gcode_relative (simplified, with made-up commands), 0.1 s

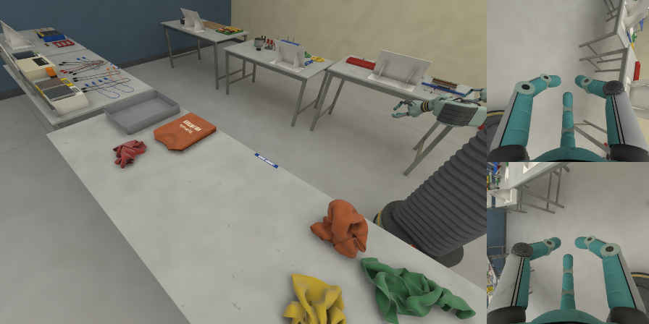R 503 -334 223, 74 0 -67, -67 0 -74, 27, tips 0 -21 146, 19 11 147, -18 11 147. L 502 334 224, 74 0 -67, 67 0 74, 27, tips 0 22 146, 18 -11 146, -18 -11 147. Base. Camera -193 1624 845, 65 -28 -71, -34 -94 5

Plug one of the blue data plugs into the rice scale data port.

T1 G91 G1 X0.0 Y0.0 Z0.0 A0.0 B0.0 C0.0 S26.7
T2 G91 G1 X0.0 Y0.0 Z0.0 A0.0 B0.0 C0.0 S26.9
M100 (base) 9.5 0.3 0.4
